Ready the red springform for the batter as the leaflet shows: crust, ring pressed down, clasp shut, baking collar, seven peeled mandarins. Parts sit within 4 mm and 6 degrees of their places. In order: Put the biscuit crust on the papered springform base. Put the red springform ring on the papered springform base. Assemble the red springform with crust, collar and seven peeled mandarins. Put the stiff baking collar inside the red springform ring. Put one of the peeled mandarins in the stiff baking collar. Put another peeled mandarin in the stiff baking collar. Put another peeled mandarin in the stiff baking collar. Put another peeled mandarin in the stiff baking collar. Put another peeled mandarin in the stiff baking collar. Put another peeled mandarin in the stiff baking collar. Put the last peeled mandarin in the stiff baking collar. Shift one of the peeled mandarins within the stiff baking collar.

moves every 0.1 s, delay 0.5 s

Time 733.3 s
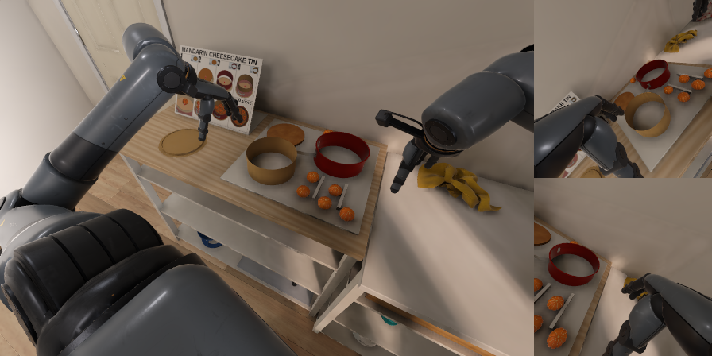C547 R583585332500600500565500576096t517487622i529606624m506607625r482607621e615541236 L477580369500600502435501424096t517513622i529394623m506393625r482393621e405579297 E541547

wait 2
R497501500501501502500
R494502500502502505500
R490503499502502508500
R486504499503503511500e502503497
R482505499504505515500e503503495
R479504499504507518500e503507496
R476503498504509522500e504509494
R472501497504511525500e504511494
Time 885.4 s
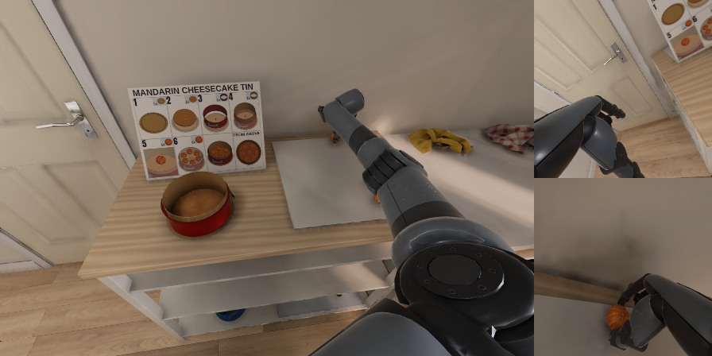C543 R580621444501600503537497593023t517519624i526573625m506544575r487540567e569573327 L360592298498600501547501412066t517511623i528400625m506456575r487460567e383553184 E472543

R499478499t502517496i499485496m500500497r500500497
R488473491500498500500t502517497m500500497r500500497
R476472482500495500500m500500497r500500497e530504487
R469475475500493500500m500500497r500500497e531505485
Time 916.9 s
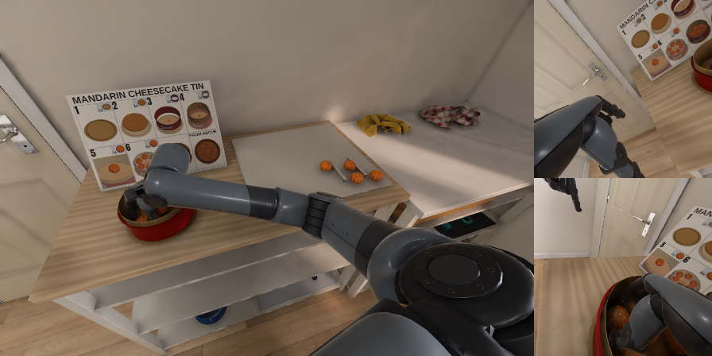C543 R420618335486595474415502553026t516517623i526575625m506544570r487541562e536594318 L360592298498600501547501412066t517511623i528400625m506456575r487460567e383553184 E472543

R549482513507506496500
R550487514507506496500
R549489514507507495500
R549490514507507495500
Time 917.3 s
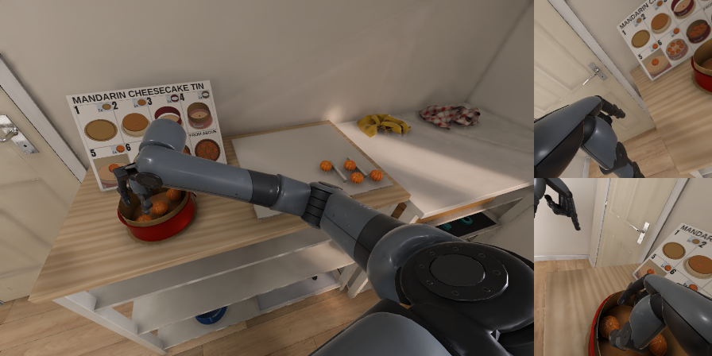C543 R423602336485596476416501555026t517517623i526576625m506544574r487540567e537589322 L360592298498600501547501412066t517511623i528400625m506456575r487460567e384553184 E472543

R549492515507507495500
R549494516507507494500
R548496516507507494500
R547498518507507494500
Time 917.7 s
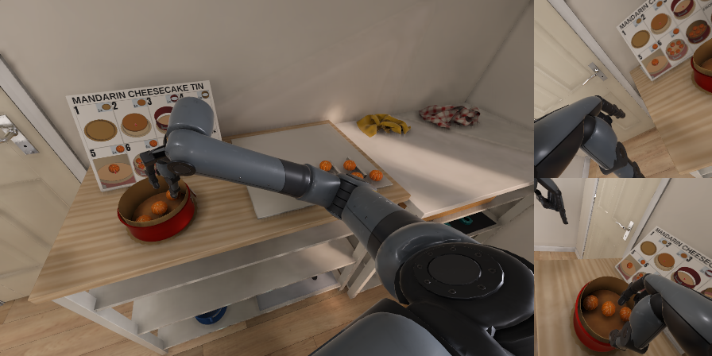C543 R441594341488598486421499561027t517517623i526576625m506544575r487540567e552587324 L360592298498600501547501412066t517511623i528400625m506456575r487460567e383553184 E472543

R546499521506507493500
R546500522506507493500
R547500523506507494500
R548501522507507494500
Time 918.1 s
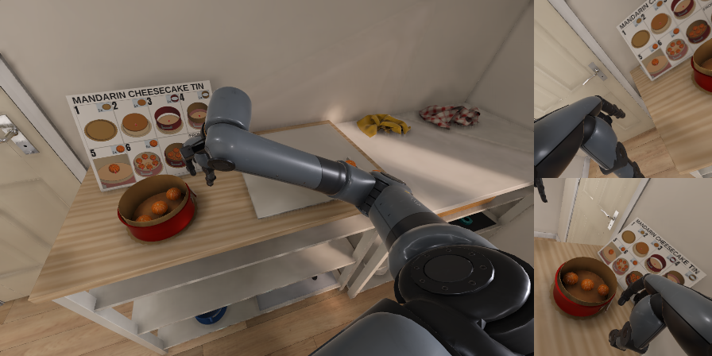C543 R466590349495600500429497570027t517517623i526576625m506544575r487540567e568584323 L360592298498600501547501412066t517511623i528400625m506456575r487460567e383553184 E472543

R548504521507507493500e533487482
R548506521506507493500
R547507522505507493500
R546509523506507493500
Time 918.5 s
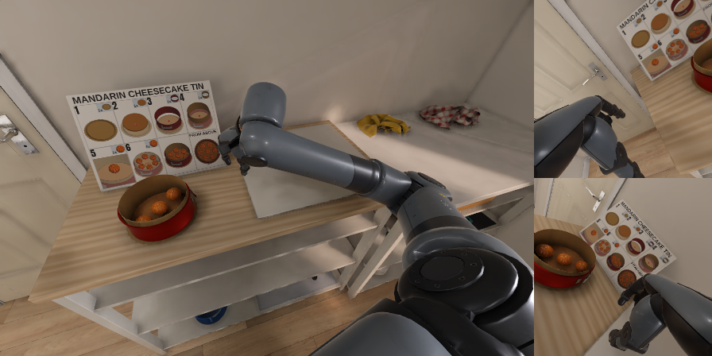C543 R484589357503600508435496576027t517517623i526576625m506544575r487540567e583581318 L360592298498600501547501412066t517511623i528400625m506456575r487460567e383553184 E472543

R544510524506507493500
R543511525505507493500
R541511526505507493500
R540512526505507493500
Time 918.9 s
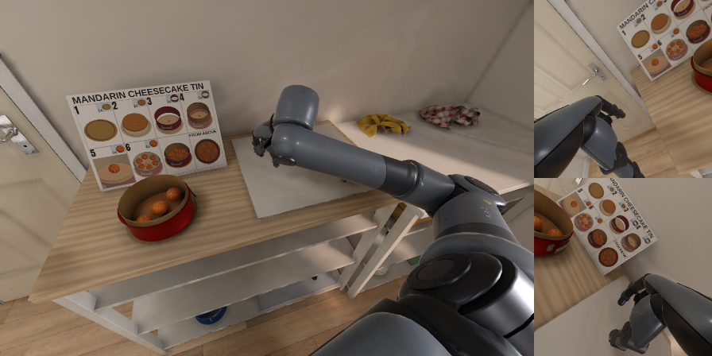C543 R508590368515597518444493583027t517517623i526576625m506544575r487540567e597576310 L360592298498600501547501412066t517511623i528400625m506456575r487460567e383553184 E472543

R541513527505507493500
R541515527505506493500
R538516526504506493500e504496496
R530516521503505494500
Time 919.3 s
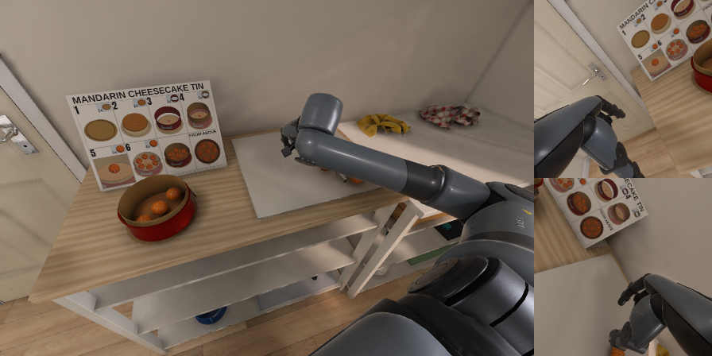C543 R529595379527593524453492588027t517517623i526576625m506544575r487540567e606573302 L360592298498600501547502412066t517511623i528400625m506456575r487460567e383553184 E472543

R519514513503503496500
R509511505
R503506501
hold
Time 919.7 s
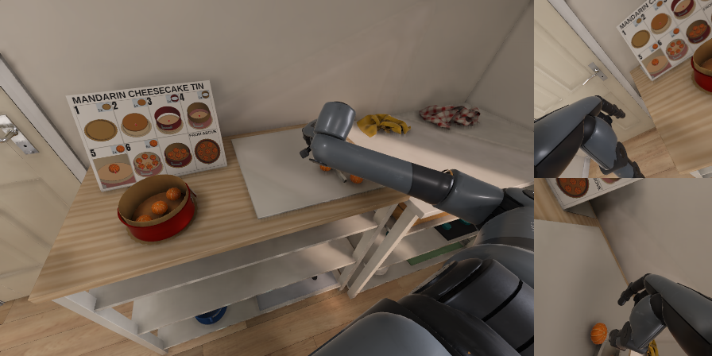C543 R548600391539588527460490591027t517517623i526576625m506544575r487540567e609572297 L360592298498600501547501412066t517511623i528400625m506456575r487460567e383553184 E472543

hold
hold
hold
hold
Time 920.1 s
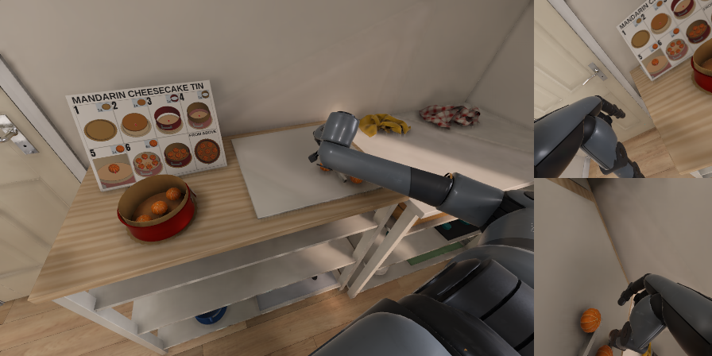C543 R558606397545585527465489593027t517517623i526576625m506544575r487540567e610572296 L360592298498600501547501412066t517511623i528400625m506456575r487460567e383553184 E472543

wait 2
R499509500t500495500i500506500
R499518501t500492500i501508500
R500524501
R501525500
R500520499
R500514499
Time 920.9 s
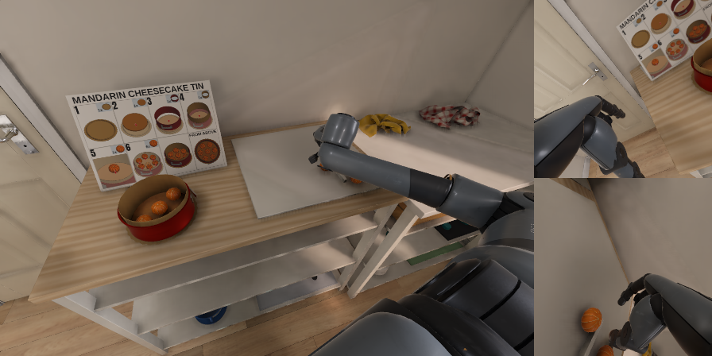C543 R558607397545585528464489593027t517517623i526576625m506544575r487540567e610573296 L360592298498600501547501412066t517511623i528400625m506456575r487460567e383553184 E472543

R500508499
R500504499
hold
hold
